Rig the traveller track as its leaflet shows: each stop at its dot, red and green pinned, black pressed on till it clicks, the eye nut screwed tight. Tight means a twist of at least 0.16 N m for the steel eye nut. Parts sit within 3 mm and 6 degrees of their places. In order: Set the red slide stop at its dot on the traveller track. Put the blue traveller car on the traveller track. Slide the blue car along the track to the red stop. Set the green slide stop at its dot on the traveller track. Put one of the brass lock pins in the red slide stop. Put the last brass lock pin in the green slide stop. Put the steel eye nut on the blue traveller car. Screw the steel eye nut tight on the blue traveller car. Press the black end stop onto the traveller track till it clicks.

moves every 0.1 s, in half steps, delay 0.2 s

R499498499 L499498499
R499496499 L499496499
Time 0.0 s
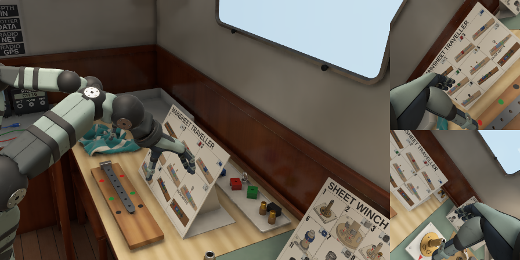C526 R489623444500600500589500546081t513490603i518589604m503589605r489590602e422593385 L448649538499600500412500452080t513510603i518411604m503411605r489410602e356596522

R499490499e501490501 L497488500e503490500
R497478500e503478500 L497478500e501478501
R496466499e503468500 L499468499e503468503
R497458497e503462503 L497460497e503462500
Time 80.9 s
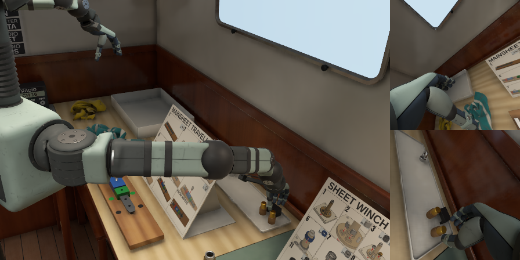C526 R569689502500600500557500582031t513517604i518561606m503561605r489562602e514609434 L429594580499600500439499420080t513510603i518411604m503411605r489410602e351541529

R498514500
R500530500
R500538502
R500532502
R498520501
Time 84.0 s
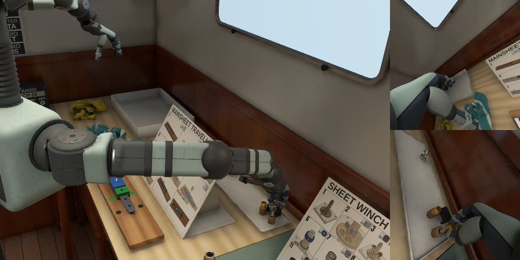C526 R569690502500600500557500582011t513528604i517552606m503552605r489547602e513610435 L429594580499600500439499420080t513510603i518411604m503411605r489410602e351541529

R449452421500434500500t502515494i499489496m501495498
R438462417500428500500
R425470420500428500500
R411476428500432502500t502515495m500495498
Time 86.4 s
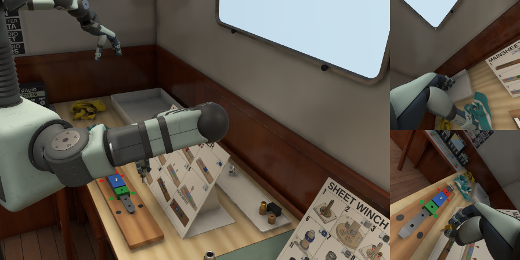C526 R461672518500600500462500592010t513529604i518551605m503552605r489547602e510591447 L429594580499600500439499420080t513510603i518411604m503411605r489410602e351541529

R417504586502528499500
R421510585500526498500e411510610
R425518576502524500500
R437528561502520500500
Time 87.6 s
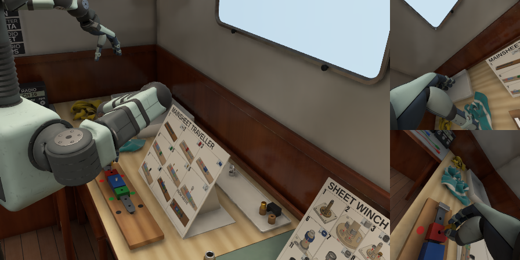C526 R429684553500600500496500600010t513529604i518551605m503552605r489547602e477598493 L429594581499600500439499420080t513510603i518411604m503411605r489410602e351541529

Rt501515495m500494497
hold
R501500496
R501500494 L501498496
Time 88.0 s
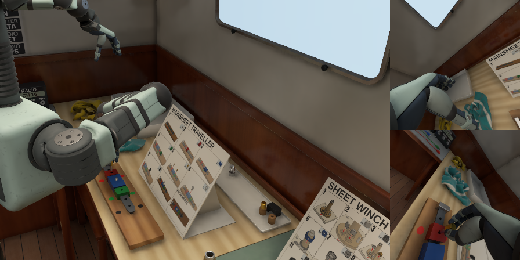C526 R429684553500600500496500600010t513528604i518551605m503551604r489547602e477598493 L429594581499600500439499420080t513510603i518411604m503411605r489410602e351541529

R501500494
hold
hold
R501500496
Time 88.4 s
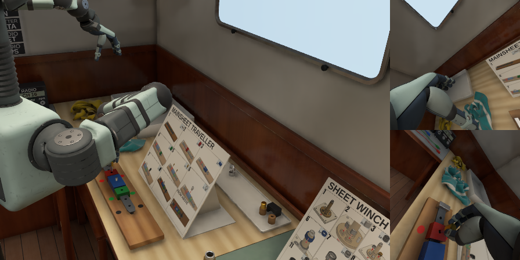C526 R429685552500600500496500600010t513528604i517551605m502551604r489547602e477599493 L429594581499600500439499420080t513510603i518411604m503411605r489410602e351541529

R503506495
R503510495
R501510496
R500508498
R501512496
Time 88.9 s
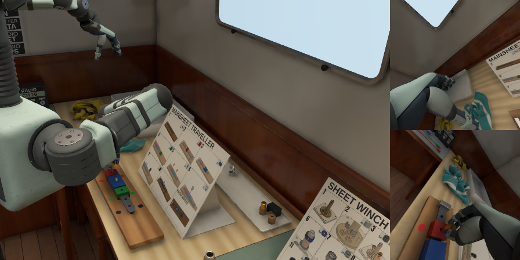C526 R430686552500600500496500600010t513528604i517551605m502551604r489547602e478599493 L429594581499600500439499420080t513510603i518411604m503411605r489410602e351541529

R500498498
hold
hold
hold
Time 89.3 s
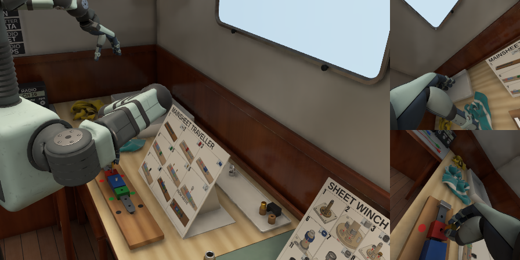C526 R429686552500600500496500600010t513528604i517550605m502551604r489547602e477600493 L429594581499600500439500420080t513510603i518411604m503411605r489410602e351541529

hold
hold
hold
R500496500
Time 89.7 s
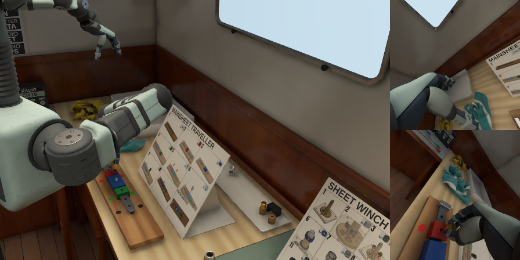C526 R430686552500600500496500600010t513528604i517550605m502551604r489547602e477599493 L429594581499600500439499420080t513510603i518411604m503411605r489410602e351541529

R498494500
R496494499t500515495
R496498499
R499504498
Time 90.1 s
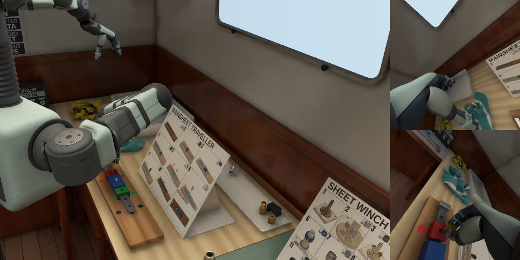C526 R429686552500600500496500600010t513528604i517550605m502551604r489547602e477599493 L429594581499600500439499420080t513510603i518411604m503411605r489410602e351541529

R501508496
R500510498502500500500
R500510498
R501506496
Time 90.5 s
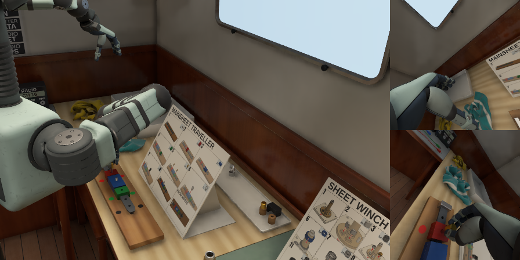C526 R429687552500600500496500600010t512528604i517550605m502551604r489547602e477600493 L429594581499600500439499420080t513510603i518411604m503411605r489410602e351541529

R501504496
R501508496
R500510498
R499510498
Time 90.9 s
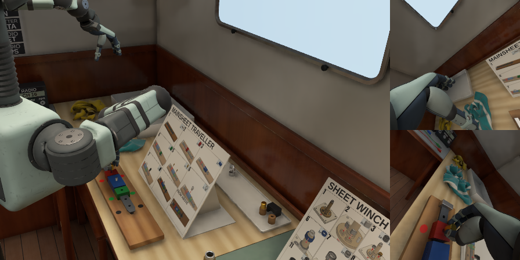C526 R429689552500600501496499600010t512528604i517550605m502551604r489547602e477601493 L429594581499600500439499420080t513510603i518411604m503411605r489410602e351541529

R500510498
R500510498
R500508498
hold
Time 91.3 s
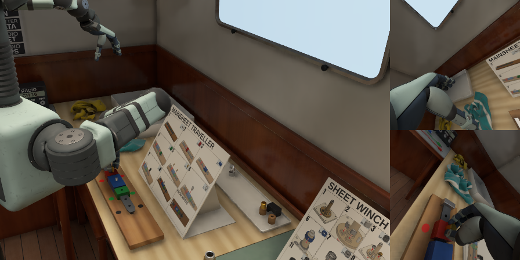C526 R429691552500600501496499600010t512528604i517550605m502551604r489547602e476603494 L429594581499600500439500420080t513510603i518411604m503411605r489410602e351541529

hold
Rt501514495i500493497m501495498
R499498498t500506498i500497499m500498499
Rt500499500i500501500m500501500
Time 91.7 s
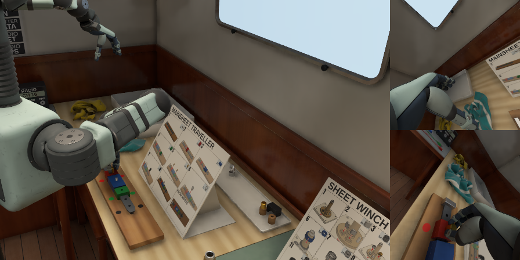C526 R429692552500600501496499600010t512528604i517550605m502551604r489547602e476603494 L429594581499600500439500420080t513510603i518411604m503411605r489410602e351541529

R499494498r500501500
R499474498t500499500i500501500m500501500r500502500
R501452494i500501500m500501500
R515442481500496500500t500498500i500502500m500502500r500503500
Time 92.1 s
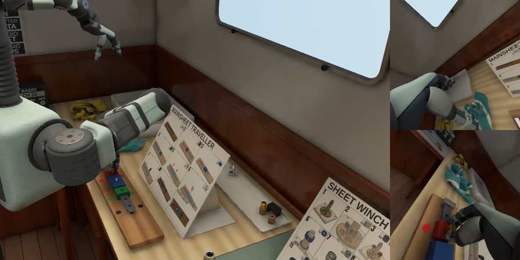C526 R429691552500600501496499600014t512526604i518551605m502553604r489547602e476603494 L429594581499600500439499420080t513510603i518411604m503411605r489410602e351541529

R531442465500490500500t500493500i500506500m500506500r500507500e548462463
R556454440500484500500t501492500i500508500m500508500r500511500
R576468420500478500500i500507500m501506501r500511500
R582480409500474500500
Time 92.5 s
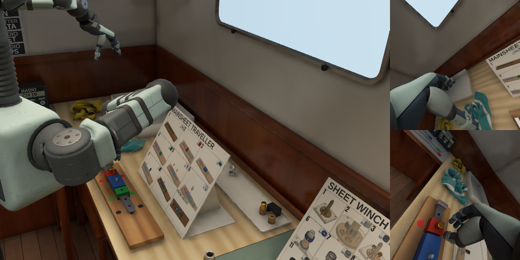C526 R433680548500600501491499600021t512522604i518555605m502556604r489552602e481595490 L428594581499600500439500420080t513510603i518411604m503411605r489410602e351541529

R581486407500472500500e589494384
R581488407500474500500i500501500
R581488407500474500500
R580486409500472500500
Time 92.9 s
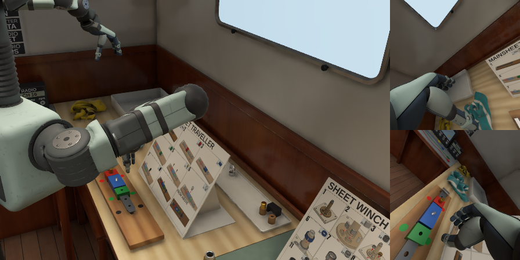C526 R450676529500600501473499596031t513518604i518561605m503561605r489561602e500590469 L429594581499600500439499420080t513510603i518411604m503411605r489410602e351541529

R578486410498474501500
R580486411498476500500e519512367
R581486413500478500500
R583490414500480500500
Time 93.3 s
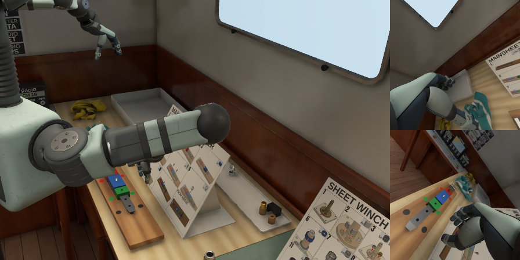C526 R468673510499600501455499589031t513518604i518561605m503561605r489561602e511590440 L429594580499600500439500420080t513510603i518411604m503411605r489410602e351541529

R584492412498484500500
R584494412498488500500
R585496414498492500500
R594498422
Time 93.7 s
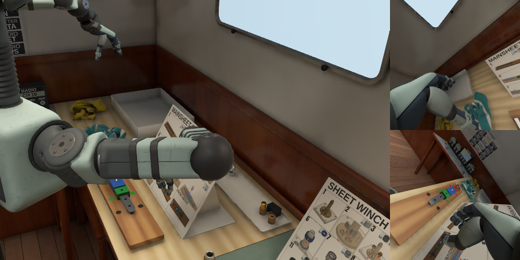C526 R483671494499600502444498583031t513518604i518561605m503561605r489561602e511595412 L429594580499600500439499420080t513510603i518411604m503411605r489410602e351541529

R600500430497502497500
R609502443497508497500
R614504454498516500500
R620506472498524500500
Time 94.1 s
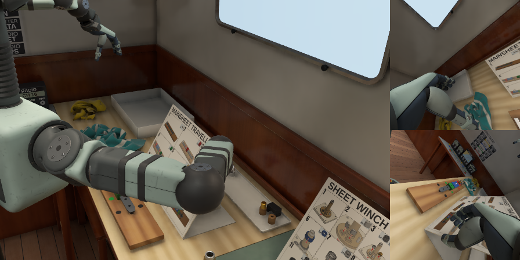C526 R505671476499600502442498582031t513518604i518561605m503561605r489561602e506602396 L429594580499600500439500420080t513510603i518411604m503411605r489410602e351541529

R621506487499530498500
R619506503499536498500
R615506518498544500500
R607508541498550500500e524494562
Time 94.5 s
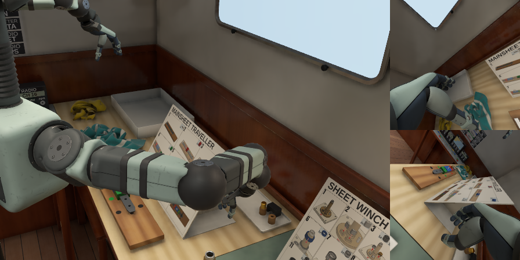C526 R531673471499600502458498591031t513518604i518561605m503561605r489561602e506601398 L429594580499600500439500420080t513510603i518411604m503411605r489410602e351541529

R602510561499554498500e525506574
R587518579499554498500
R571526594500552498500
R552532606500546498500
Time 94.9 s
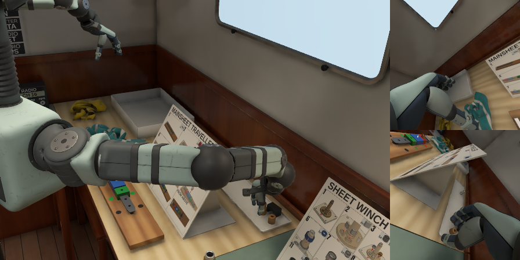C526 R554675480499600500493499600031t513518604i518561605m503561605r489561602e511599411 L429594580499600500439500420080t513510603i518411604m503411605r489410602e351541529

R537534608500542498500
R520536600500536498500
R506538582502530499500
R494536558502522499500
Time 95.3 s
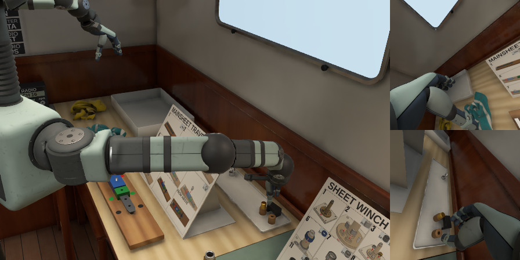C526 R565682502499600500525500597031t513518604i518561605m503561605r489561602e514604432 L429594580499600500439500420080t513510603i518411604m503411605r489410602e351541529

R487532536500516498500
R490518516
R493506504
hold
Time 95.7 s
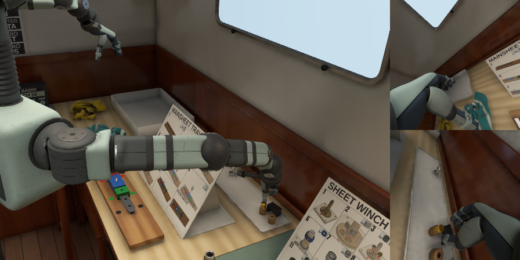C526 R565690513500600500538500592031t513518604i518561605m503561605r489561602e512610444 L429594580499600500439500420080t513510603i518411604m503411605r489410602e351540529

hold
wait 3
R494496500
hold
hold
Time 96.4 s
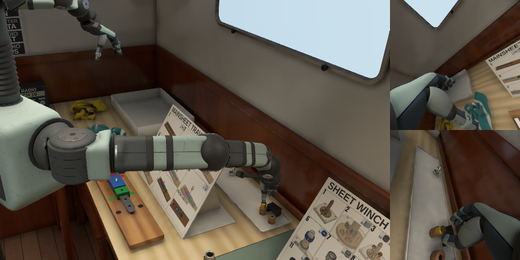C526 R564690513500600501538499592031t513518604i518561605m503561605r489561602e512611444 L429594580499600500439499420080t513510603i518411604m503411605r489410602e351540529

R496498499
hold
R496504499
R495516497500498500500
R493528496500496500500
R492532498500496500500
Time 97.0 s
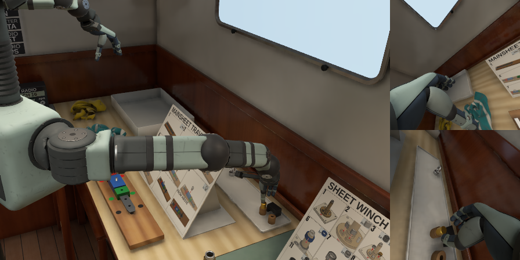C526 R564691513500600501538499592031t513518604i518561605m503561605r489561602e512611444 L429594580499600500439500420080t513510603i518411604m503411605r489410602e351540529

R492528498500496500500
R494518499
hold
hold
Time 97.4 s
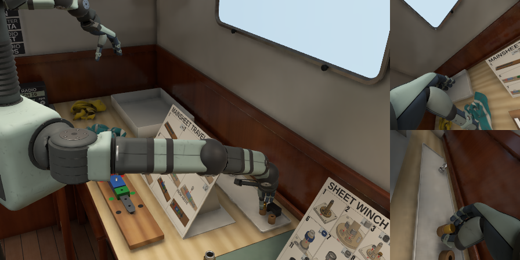C526 R563698513500600501536500593031t513518604i518561605m503561605r489561602e511615446 L429594580499600500439499420080t513510603i518411604m503411605r489410602e351540529

hold
Rt500502500i500498500m500497500r500497500
Rt500506500i500494500m500494500r500494500
Rt500509500i500491500m500491500r500490500
Rt500509500m500495500r500495500
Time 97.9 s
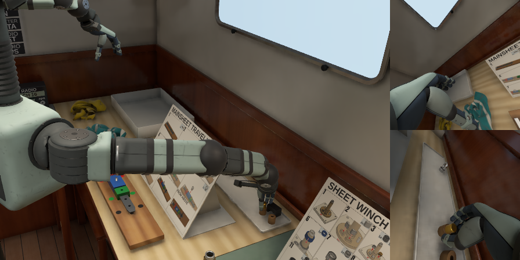C526 R563698513500600501536499593029t513518604i518560605m503560605r489560602e511616446 L429594580499600500439500420080t513510603i518411604m503411605r489410602e351540529

Rt500504500m500495500r500495500
Rt500503500i500496500m500496500r500497500
Rt500503499i500498499m500498499r500495500
Rt501510496i500495498m500497498r500496500
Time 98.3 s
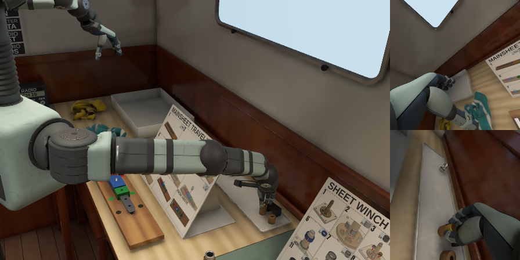C526 R563698513500600501536499593014t513526604i518552605m503553606r489553602e511616446 L429594580499600500439499420080t513510603i518411604m503411605r489410602e351540529

Rt501515495i499493498m500496498
Rt501512496i499494498
Rt500509497r500499500
hold
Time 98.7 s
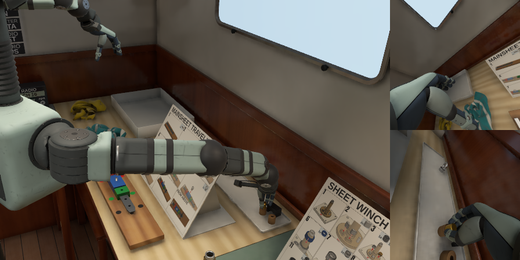C526 R563698513500600501536500593011t513528604i518551605m503552605r489548602e511616446 L429594580499600500439499420080t513510603i518411604m503411605r489410602e351540529

hold
R497488497
R497478497
R497464497
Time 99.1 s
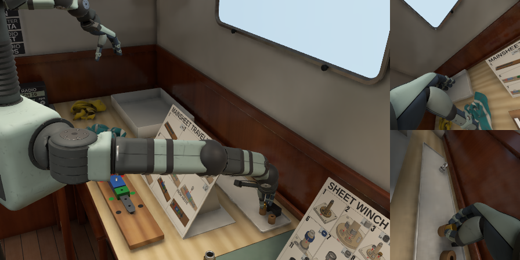C526 R563698513500600501536499593011t513528604i517551605m503552605r489547602e511616446 L429594580499600500439499420080t513510603i518411604m503411605r489410602e351540529

R497454495
R499442479500492500500
R500436459500484500500e509468457
R494440426500476500500t500511497i500494498m501495498
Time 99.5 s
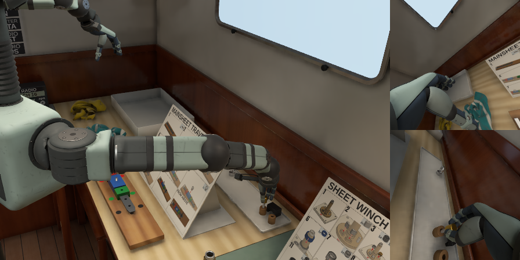C526 R563690512500600501535499594011t513528604i517551605m503552605r489547602e512611444 L429594580499600500439499420080t513510603i518411604m503411605r489410602e351540529

R482448399500468500500t500510497
R468454389500462500500t500512496i500493498
R453462391500458500500t501514495i500492497m500494497
R433472403500454502500
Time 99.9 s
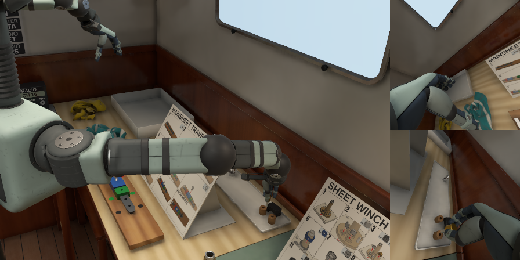C526 R561679496501600501516499599011t513528604i518551605m503552605r489547602e514603428 L429594580499600500439499420080t513510603i518411604m503411605r489410602e351542529

R416480417500450502500t501515495i499491497m500493497r500499500
R399484434500446502500i499492498
R389486450500448500500
R382488471498452500500
